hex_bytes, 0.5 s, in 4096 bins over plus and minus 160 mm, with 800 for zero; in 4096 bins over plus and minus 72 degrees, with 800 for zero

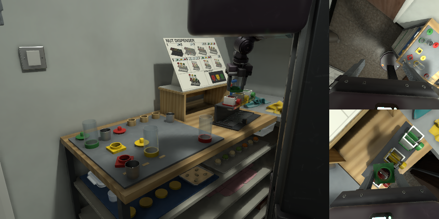R 343 225 1072, -2 97 25, 100 1 6, 57. L -365 -47 437, 0 100 0, 34 0 94, 110. Base. Camera 411, 0 30 96, 100 1 0

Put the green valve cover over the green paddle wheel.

C34BEB90B6F77F7BEA917801804800800800800000800800800
